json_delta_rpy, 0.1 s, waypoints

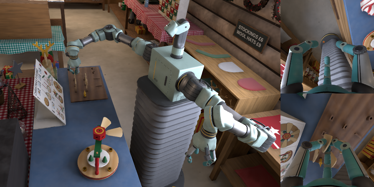R 442 -612 136, -5 -22 -97, -98 20 1, 0, tips 0 -10 146, 5 4 146, -6 4 146. L 223 493 310, 1 -1 -100, 99 -11 1, 55, tips 0 36 147, 31 -18 147, -30 -18 147. Base. Camera 798 874 1066, -44 -68 -59, -87 48 10

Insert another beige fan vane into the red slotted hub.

{"right": {"position": {"x": 4.7, "y": -0.1, "z": 20.6}, "rotation": {"roll": 0.1, "pitch": -0.7, "yaw": 0.6}, "grip": 0.04, "thumb": {"thumb_x": 0.0, "thumb_y": 15.7, "thumb_z": -9.1}, "index": {"index_x": -17.9, "index_y": -11.1, "index_z": -13.0}, "middle": {"middle_x": 17.9, "middle_y": -11.8, "middle_z": -13.6}}, "left": {"position": {"x": -0.1, "y": 0.3, "z": -0.1}, "rotation": {"roll": 0.4, "pitch": -0.1, "yaw": 0.2}, "grip": 0.38, "thumb": {"thumb_x": 0.0, "thumb_y": 0.6, "thumb_z": -0.7}, "index": {"index_x": -0.9, "index_y": -0.3, "index_z": -0.8}, "middle": {"middle_x": 0.3, "middle_y": 0.1, "middle_z": -0.6}}, "base": {"forward": -0.1, "left": 0.8, "turn_left": 0.0}}
